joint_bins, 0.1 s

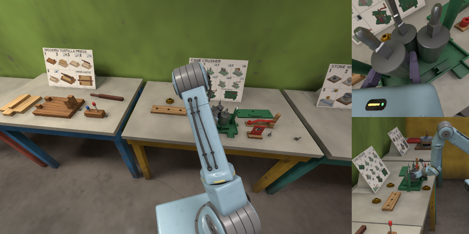R joints -10 48 -26 132 47 -66 -146, 553 -202 95, 67 -66 -35, -70 -71 0, 55. Torso joints 506. Base. Camera 20 166 696, 69 -16 -71, -22 -97 0

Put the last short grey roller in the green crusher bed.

129 129 128 128 127 126 130 162 128 128 128 128
